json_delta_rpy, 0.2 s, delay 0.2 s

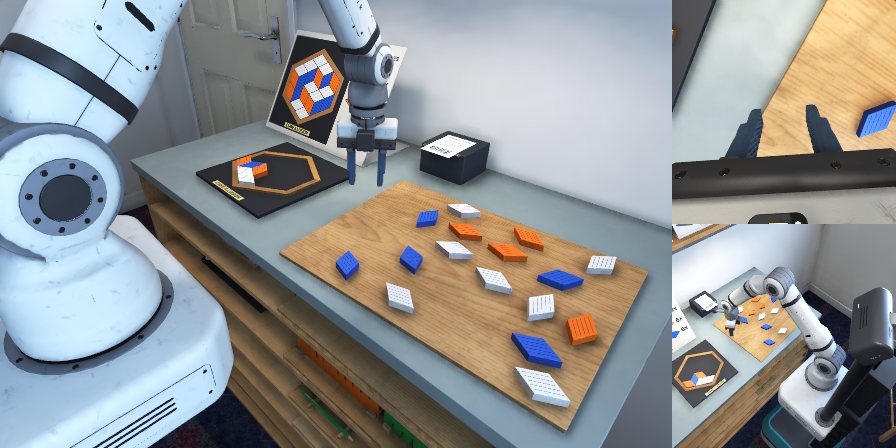R 592 107 74, 0 0 -100, 63 -78 0, 45. Base. Camera 36 -431 466, 55 63 -54, 74 -67 -2

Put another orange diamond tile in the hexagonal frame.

{"arm": {"position": {"x": 12.1, "y": -42.4, "z": 0.5}, "rotation": {"roll": 0.3, "pitch": 0.1, "yaw": 5.9}}}
